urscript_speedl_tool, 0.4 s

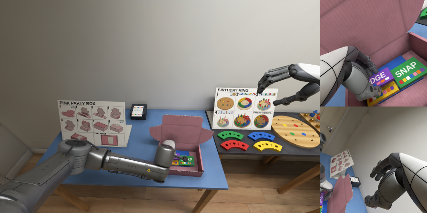R 351 262 347, -39 88 27, -72 -47 50, 48, tips 13 19 134, 25 83 135, 7 83 135, -11 84 131. L 68 720 396, 12 99 1, -10 2 -100, 31, tips 14 -26 134, 25 -72 136, 7 -73 135, -11 -73 132. Base. Head 0 41. Camera 1591, 0 66 75, 100 0 0

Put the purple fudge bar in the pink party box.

speedl(in_tool([0.000, 0.000, 0.000, 0.00, 0.00, 0.00]), a=5) # right
rq_move(137) # right
set_thumb([0.000, 0.000, 0.000]) # right
set_index([0.000, 0.000, 0.000]) # right
set_middle([0.000, 0.000, 0.000]) # right
set_ring([0.000, 0.000, 0.000]) # right
speedl(in_tool([-0.003, 0.000, 0.050, 0.00, 0.00, 0.00]), a=5) # left
rq_move(215) # left
set_thumb([0.000, 0.000, 0.000]) # left
set_index([0.000, 0.000, 0.000]) # left
set_middle([0.000, 0.000, 0.000]) # left
set_ring([0.000, 0.000, 0.000]) # left
set_base([0.000, 0.000, 0.000])
set_head([0.00, 0.00])
